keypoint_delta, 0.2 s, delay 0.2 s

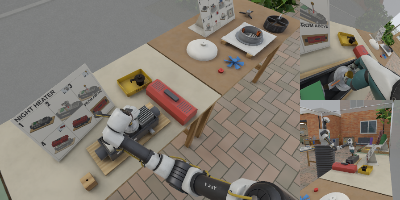R -115 792 460, -2 100 0, 20 0 98, 8, tips 19 33 124, 15 67 126, 6 45 62, -10 43 56, -22 42 51. Base. Camera 931, -1 80 60, 100 1 0

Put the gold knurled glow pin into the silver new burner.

R503502498497501511514500485t494509497i503483495m500500500r500500500l501499501 B500500500
